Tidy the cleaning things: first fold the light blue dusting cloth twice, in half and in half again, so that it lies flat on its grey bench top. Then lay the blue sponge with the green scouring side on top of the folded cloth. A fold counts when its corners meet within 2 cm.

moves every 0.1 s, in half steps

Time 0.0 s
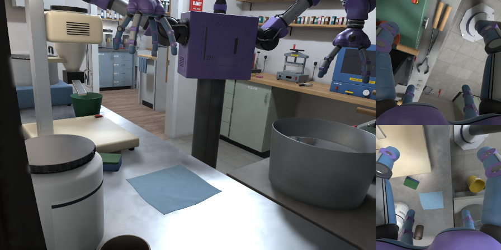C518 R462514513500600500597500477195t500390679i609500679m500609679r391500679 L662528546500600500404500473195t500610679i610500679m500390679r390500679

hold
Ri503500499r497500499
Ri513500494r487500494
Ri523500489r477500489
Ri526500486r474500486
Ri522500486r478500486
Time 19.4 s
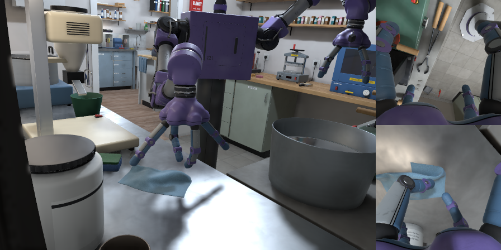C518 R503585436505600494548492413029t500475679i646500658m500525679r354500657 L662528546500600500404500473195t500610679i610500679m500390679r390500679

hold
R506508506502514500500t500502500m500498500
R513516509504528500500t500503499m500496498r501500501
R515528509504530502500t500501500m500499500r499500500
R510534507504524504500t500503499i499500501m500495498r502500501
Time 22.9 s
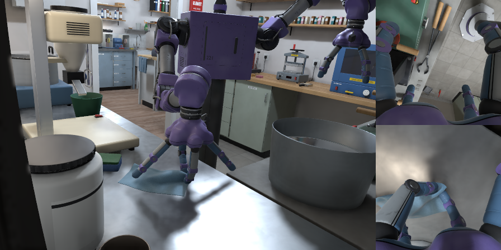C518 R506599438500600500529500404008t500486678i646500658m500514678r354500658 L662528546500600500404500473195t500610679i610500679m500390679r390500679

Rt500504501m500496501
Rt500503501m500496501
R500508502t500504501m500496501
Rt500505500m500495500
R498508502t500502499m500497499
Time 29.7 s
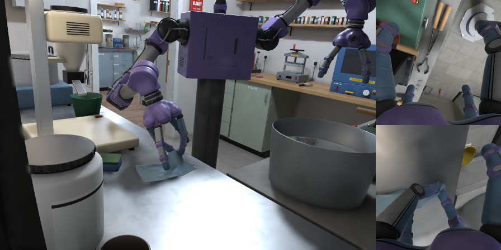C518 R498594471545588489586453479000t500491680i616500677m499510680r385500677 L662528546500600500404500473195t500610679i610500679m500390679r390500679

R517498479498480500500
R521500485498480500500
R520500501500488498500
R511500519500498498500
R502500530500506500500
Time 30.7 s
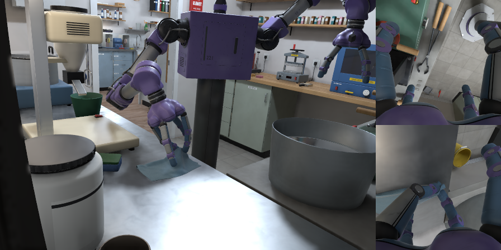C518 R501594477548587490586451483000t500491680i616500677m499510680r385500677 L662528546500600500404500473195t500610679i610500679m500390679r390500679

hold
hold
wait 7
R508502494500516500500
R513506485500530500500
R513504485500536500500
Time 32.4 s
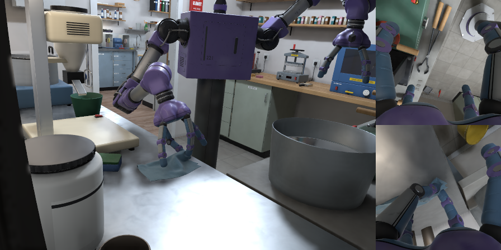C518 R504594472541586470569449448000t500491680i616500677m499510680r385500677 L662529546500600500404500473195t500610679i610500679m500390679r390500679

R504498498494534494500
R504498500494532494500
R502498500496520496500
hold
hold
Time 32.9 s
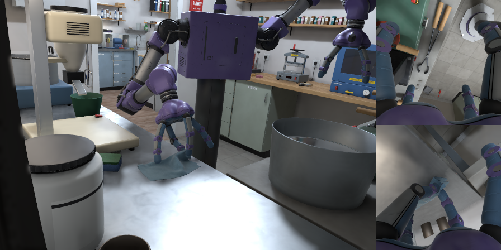C518 R505594472536584459555445437000t500491680i616500677m499510680r385500677 L662528546500600500404500473195t500610679i610500679m500390679r390500679

hold
hold
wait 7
R493500512498494506500
R485500525497488512500
R482502531499486514500
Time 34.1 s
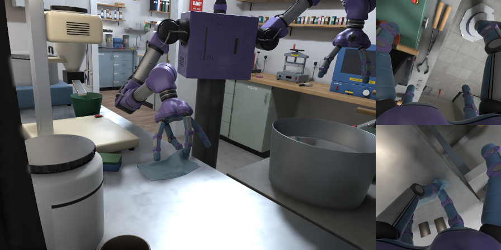C518 R503594475534585459561447441000t500491680i616500677m499510680r385500677 L662528546500600500404500473195t500610679i610500679m500390679r390500679

R484506529499490514500
R485512525501494514500
R487518523501496512500
R493514512500498508500
R496504504
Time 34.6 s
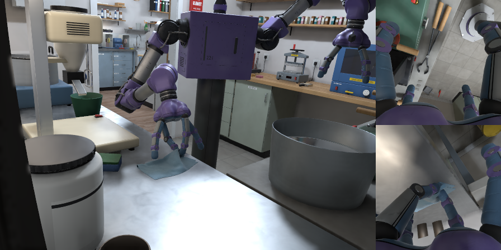C518 R500597480527588461569454444000t500491680i616500677m499510680r385500677 L662528546500600500404500473195t500610679i610500679m500390679r390500679

hold
R500500500
hold
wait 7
Rt500511494i501500500m501484491r498500499
Rt500504496i511500494m501492494r488500494
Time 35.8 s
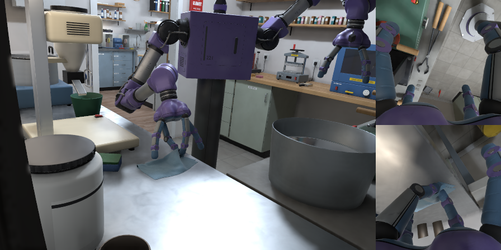C518 R499597480527588461569454444000t500491680i616500677m499510680r384500677 L662528546500600500404500473195t500610679i610500679m500390679r390500679

Rt500496498i520500488m501502497r479500489
Rt500492499i522500486m501508499r477500486
Rt500491500i516500489m501509500r483500488
Rt500494501i510500493r489500491
Ri506500495m500503501r492500492
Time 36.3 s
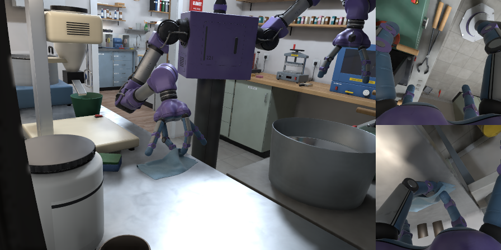C518 R499597480527588461569454444016t500482678i641500662m500517678r360500663 L662528546500600500404500473195t500610679i610500679m500390679r390500679

Rt500500501i505500496r495500496
Rt500501500r496500496
hold
Ri501500499r498500498
hold
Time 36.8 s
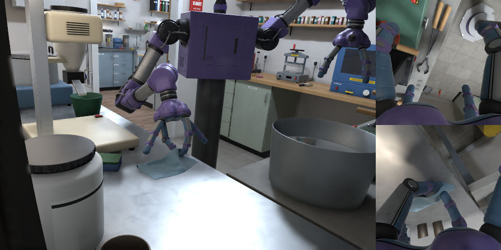C518 R499597480527588461569454444016t500482679i645500658m500518679r354500657 L662528546500600500404500473195t500610679i610500679m500390679r390500679

hold
R496482506502498500500t500493500m500507500
R493464510502496500500
R488454509502494502500
R486456505502490502500
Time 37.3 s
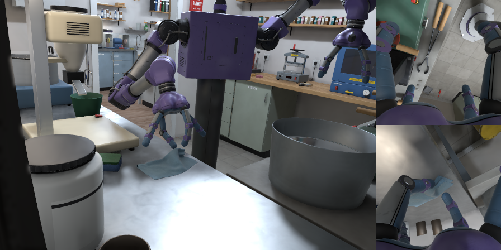C518 R498589482528588463571455446029t500476679i646500657m500525679r354500657 L662528546500600500404500473195t500610679i610500679m500390679r390500679

R482456501500484504500
R478462499498482506500
R486476499500488504500
hold
hold
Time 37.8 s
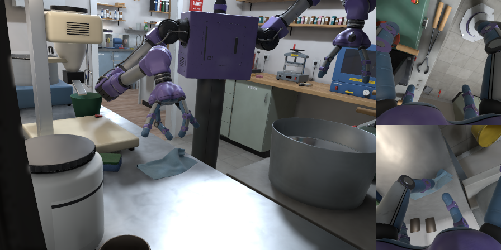C518 R494583482528589465577457453030t500476679i646500657m500525679r354500657 L662528546500600500404500473195t500610679i610500679m500390679r390500679

hold
R504506500506508502500
R508512500514516503500
R512520499518522505500
R514530499519524509500
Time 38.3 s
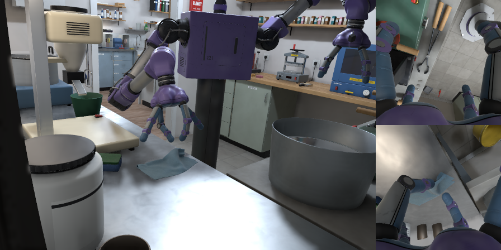C518 R496586483523593471572464440030t500476679i646500657m500525679r354500657 L662528546500600500404500473195t500610679i610500679m500390679r390500679

R514534499517520511500
R512534497513514509500
R508534494508510508500
R506534494506508508500
R506528494
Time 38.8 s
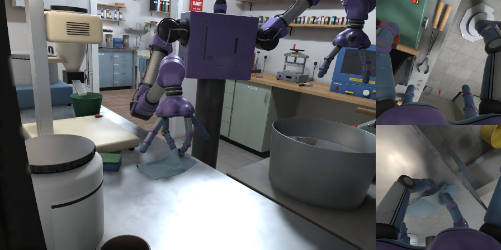C518 R498595482514597479567475430030t500476679i646500657m500525679r354500657 L662529546500600500404500473195t500610679i610500679m500390679r390500679

R502516498
R500506500500500502500
hold
hold
Rt500505500m500494500
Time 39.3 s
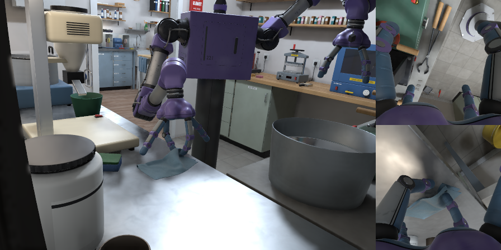C518 R498597481513597479567476430030t500476679i646500657m500525679r354500657 L662528546500600500404500473195t500610679i610500679m500390679r390500679

hold
Rt500505500m500494500
Rt500505500m500494499
Rt500505500m500494499
Rt500505500m500494500
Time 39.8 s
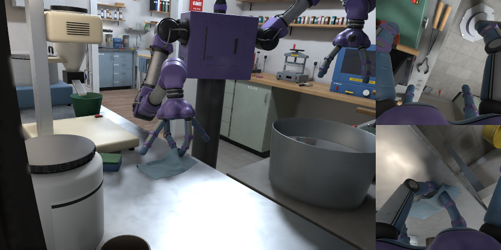C518 R498597481513597479567476430012t500484679i646500657m500516679r354500657 L662528546500600500404500473195t500610679i610500679m500390679r390500679

Rt500505500m500495500
Rt500505500m500495500
Rt500505500m500494500
Rt500505500m500494500
Rt500505500m500493501
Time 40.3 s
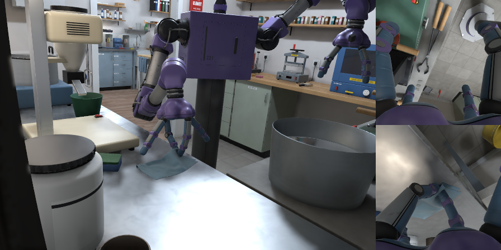C518 R498597481513597479567476430000t500490680i646500657m500510681r354500657 L662528546500600500404500473195t500610679i610500679m500390679r390500679

Rt500506500m500492500
Rt500508499m500491498
Rt500508496i499500501m500489495r501500501
Rt500512493i496500503m500482492r506500505
Rt500515490i493500506m500477488r507500506
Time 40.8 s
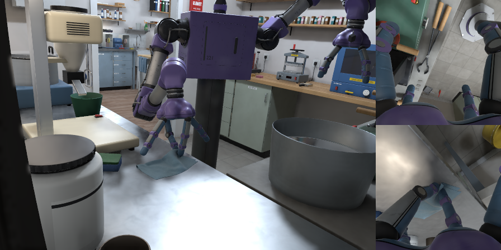C518 R498597481513597478567476430000t500490682i644500659m500509683r357500660 L662528546500600500404500473195t500610679i610500679m500390679r390500679

Ri492500506r508500506
Ri492500506r508500506
Rt500516491i492500506r508500506
Ri492500505r508500505
Ri492500505r508500505
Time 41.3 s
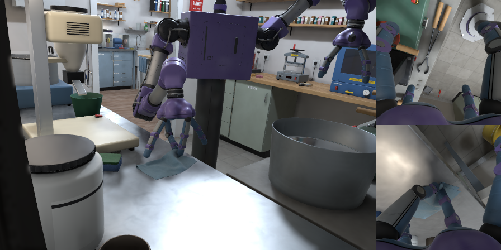C518 R498597481513597479567476430000t500489682i631500668m500508683r369500669 L662528546500600500404500473195t500610679i610500679m500390679r390500679

R498492500498500498500i492500505r508500505
R496476500495498490500i493500504r508500505
R490464503493496486500i493500504r509500505
R486464507491494484500i493500504r508500504
R485470511493492484500
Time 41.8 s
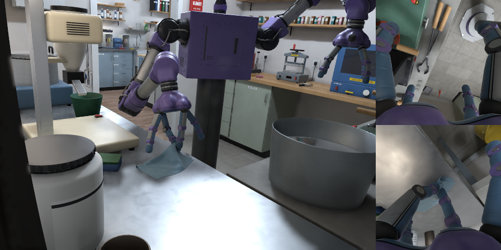C518 R497590482522594474566466433000t500490682i621500674m500508683r381500676 L662529546500600500404500473195t500610679i610500679m500390679r390500679

R488478509495492488500i494500503r504500502
Rr503500501
hold
Ri498500501
hold
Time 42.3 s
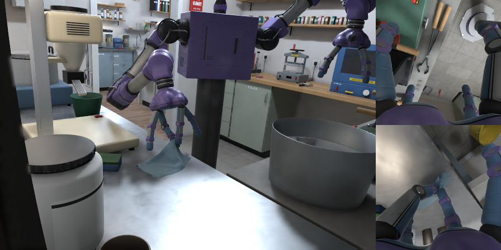C518 R496588483526593473567463436000t500490682i616500677m500508683r385500677 L662528546500600500404500473195t500610679i610500679m500390679r390500679

hold
hold
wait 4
R492510508498494498500
R485520515496488498500
R481524517494486496500
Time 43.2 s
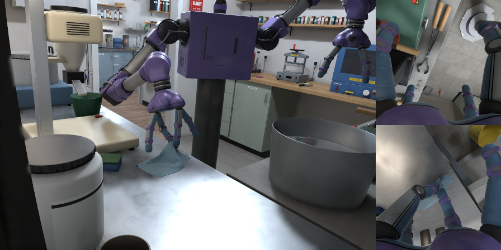C518 R494591485528592473570461440000t500490682i615500677m500508683r385500677 L662528546500600500404500473195t500610679i610500679m500390679r390500679

R485526517492484496500
R487528515488484499500
R489526513488486501500
R494516506
R498506502
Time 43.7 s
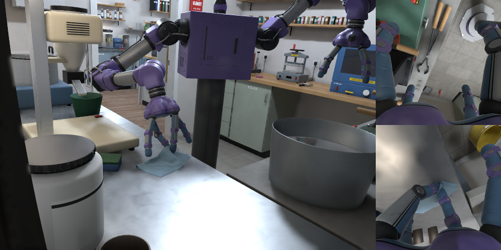C518 R491596488532590469576457451000t500490682i615500677m500508683r385500677 L662528546500600500404500473195t500610679i610500679m500390679r390500679

hold
hold
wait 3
Rt500514492i502500499m500480490r498500499
Rt500507494i513500494m500490494r487500493
Rt500495498i519500490m500504496r474500485
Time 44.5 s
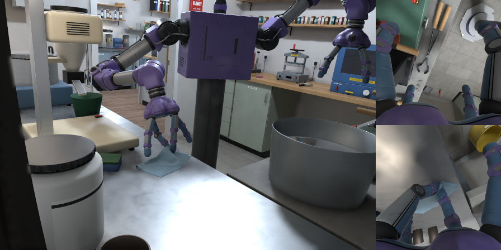C518 R491596488532590469575457451000t500488681i622500674m500508683r378500674 L662528546500600500404500473195t500610679i610500679m500390679r390500679

Rt500491499i523500486m500511497r478500487
Rt500493498i517500488m500513497r484500489
Ri513500490m500510499r491500492
Rt500500499m500504500
hold
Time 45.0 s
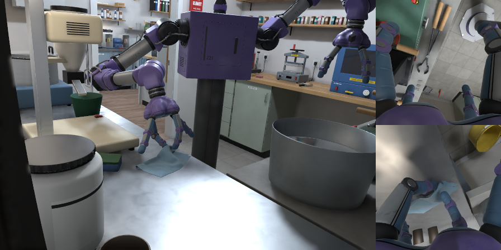C518 R491596488532590469575457451018t500482679i645500658m500519679r357500661 L662528546500600500404500473195t500610679i610500679m500390679r390500679

Rm500499500r495500496
Rm500499500r495500496
hold
Rr500500499
hold
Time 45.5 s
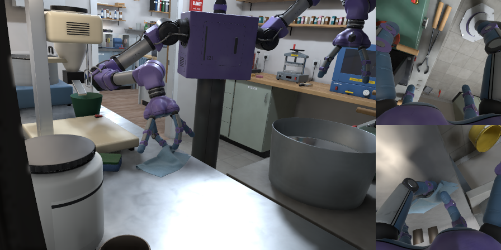C518 R491596488532590469575457451016t500482679i646500658m500518679r356500659 L662528546500600500404500473195t500610679i610500679m500390679r390500679

R496494500502500504500t500493500m500507500r498500498
R486482505511500509500
R480466503515498513500
R484456497511498511500
R493454490507500510500
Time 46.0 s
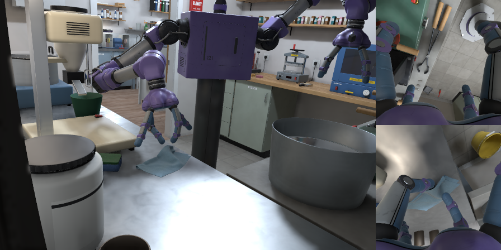C518 R487589488524594477579467448030t500475679i646500658m500525679r356500659 L662528546500600500404500473195t500610679i610500679m500390679r390500679

R501456484
R503464482502500504500
R501482490
hold
hold
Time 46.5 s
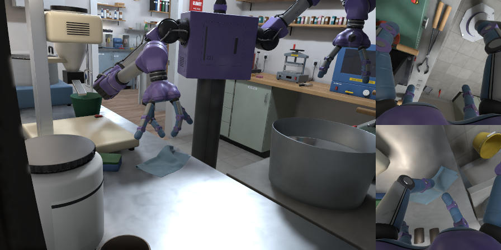C518 R488583485522595478579469448030t500475679i646500658m500525679r356500659 L662528546500600500404500473195t500610679i610500679m500390679r390500679

R498500500
hold
hold
R501500490496486506500
R503500478495472510500
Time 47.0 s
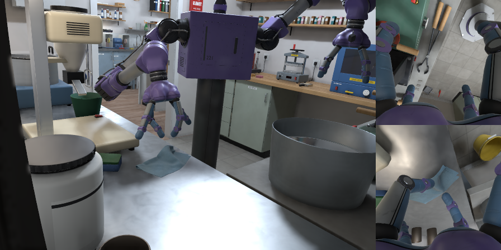C518 R488583484521595478584471454030t500475679i646500658m500525679r356500659 L662528546500600500404500473195t500610679i610500679m500390679r390500679

R505502474495466512500
R503502474495466514500
R503502474495466514500
R502502472495466512500
R502502472495464512500
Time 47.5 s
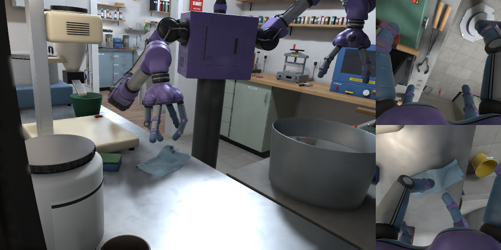C518 R488584477518596480597479485030t500475679i646500658m500525679r356500659 L662528546500600500404500473195t500610679i610500679m500390679r390500679

R502502472497464512500
R502502472497466512500
R500502472497466512500
R500504472497466510500
R502504472497466510500
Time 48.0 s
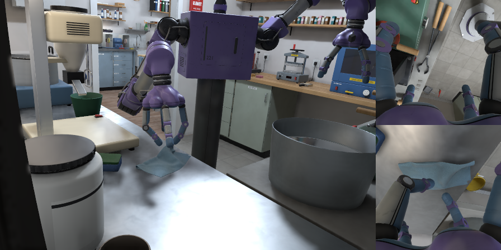C518 R489584469514598483598489518030t500475679i646500658m500525679r356500659 L662528546500600500404500473195t500610679i610500679m500390679r390500679

R502504470499466510500
R502504470499464510500
R500506470498464508500
R500508470498464508500
R502510470498464508500
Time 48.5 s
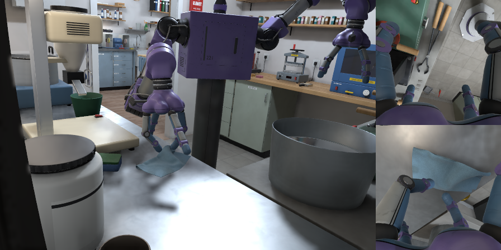C518 R489586461512598487586496551030t500475679i646500658m500525679r356500659 L662528546500600500404500473195t500610679i610500679m500390679r390500679

R502512470498466508500
R500516470500466508500
R500518468502464508500
R500526472502468508500
R503534476502474506500
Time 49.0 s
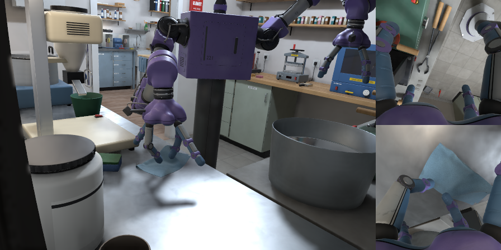C518 R489592453508599493566500575030t500475679i646500658m500525679r356500659 L662528546500600500404500473195t500610679i610500679m500390679r390500679

R501538484502482506500
R501536490502490506500
R502522498
R500508500500498500500
hold
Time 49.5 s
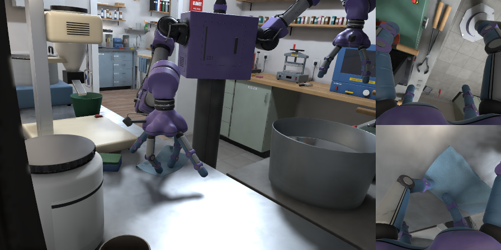C518 R489598451506600496560500580030t500475679i646500658m500525679r356500659 L662528546500600500404500473195t500610679i610500679m500390679r390500679

hold
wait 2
R500502500
R500504500
R502504498
R511504483500500502500
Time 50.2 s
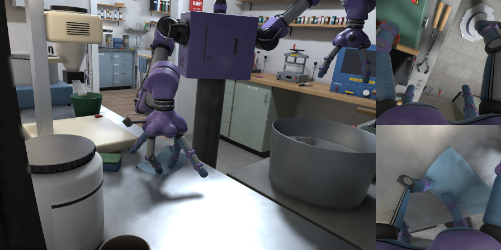C518 R489598451506600495560500580030t500475679i646500658m500525679r356500659 L662528546500600500404500473195t500610679i610500679m500390679r390500679

R520504469500496502500
R526502461502494502500
R526502461502492502500
R526500459500490502500t500499501m499501501
R524500459498490502500
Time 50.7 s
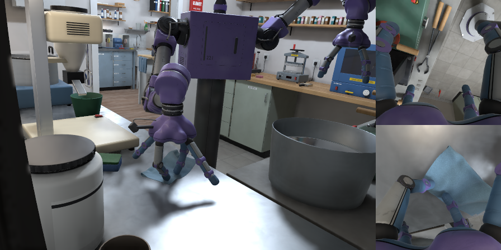C518 R496598440504600497554500584030t500476679i646500658m500525679r356500659 L662528546500600500404500473195t500610679i610500679m500390679r390500679

R524502459500486502500
R522502459500484502500
R520502457500482502500
R520502457498480502500t500498501
R518500457498480502500
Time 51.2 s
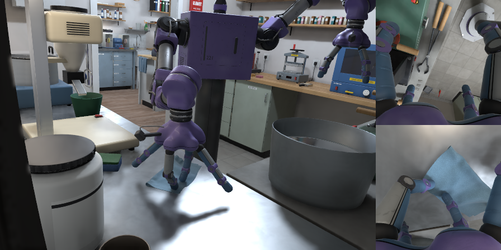C518 R501598429503600499540499592029t500476679i646500658m500525679r356500659 L662528546500600500404500473195t500610679i610500679m500390679r390500679

R516502455498480502500
R511502453498480502500t500498501
R510502455498480502500
R507502454498478504500
R506502456498480504500t500497501
